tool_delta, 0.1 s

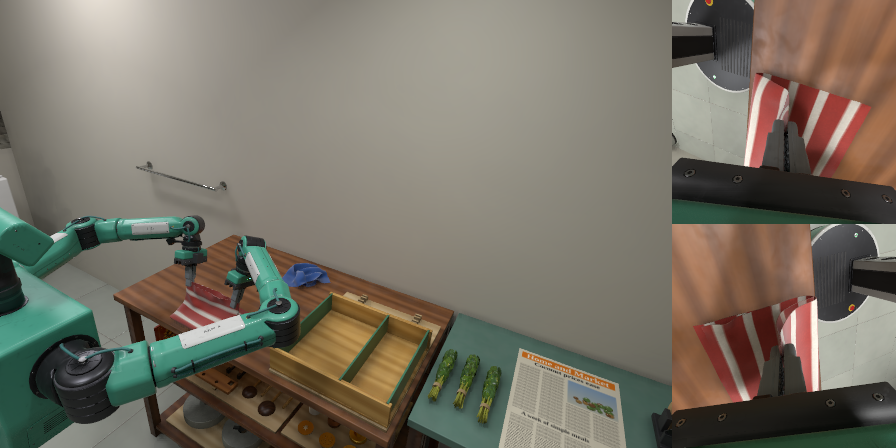R -300 797 1074, -28 94 -20, -48 -31 -82, 3. L -488 796 1189, -3 94 -33, 48 31 82, 3. Base. Camera 912, 2 41 91, 100 -5 0

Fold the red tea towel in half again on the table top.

R502477508493500501497 L500524508508500499497 B500500500
